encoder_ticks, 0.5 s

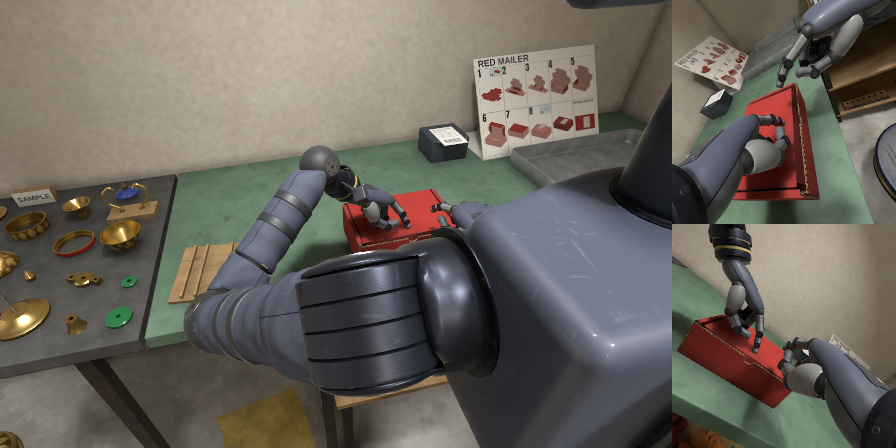R joints 21 21 -69 141 -37 -99 57, 402 -44 944, 53 0 -85, 85 2 53, 0, tips 32 78 94, 29 110 121, 5 41 64, -10 38 59, -22 38 55. L joints 42 34 -40 107 74 -80 -19, 477 79 917, -8 -7 -99, -32 95 -4, 0, tips 32 -78 95, 30 -112 121, 5 -40 64, -10 -38 58, -22 -37 54. Torso joints 685. Base. Camera -122 282 1444, 77 -14 -62, -21 -98 -4
2287,2292,1266,3652,1624,922,2691,0,32,78,94,29,110,121,5,41,64,-10,38,59,-22,38,55,2523,2433,1593,3268,2895,1143,1833,0,32,-78,95,30,-112,121,5,-40,64,-10,-38,58,-22,-37,54,685,0,0,2048

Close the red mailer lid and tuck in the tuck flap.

2288,2292,1266,3651,1624,923,2691,0,33,78,94,29,111,121,5,41,64,-10,38,59,-22,38,55,2520,2431,1588,3261,2891,1145,1827,0,32,-78,95,29,-107,122,5,-40,64,-10,-38,59,-21,-37,55,685,0,0,2048
